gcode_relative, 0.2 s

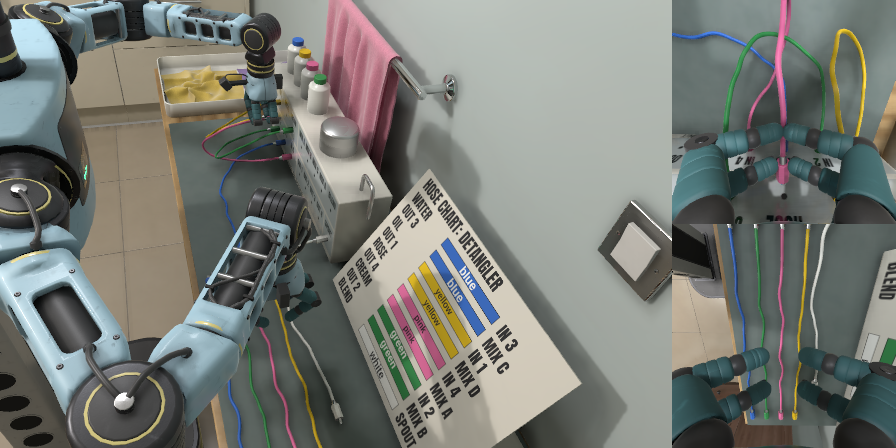R 362 -261 907, 0 0 -100, 100 0 0, 24, tips 19 -20 109, 19 20 109, -19 20 109, -19 -20 109. L 477 284 898, 0 0 -100, 0 100 0, 0, tips 19 6 110, 19 -8 110, -19 -13 109, -19 11 108. Base. Camera 224 -723 1590, 31 65 -69, 93 -34 10

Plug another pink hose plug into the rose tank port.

G4 P0
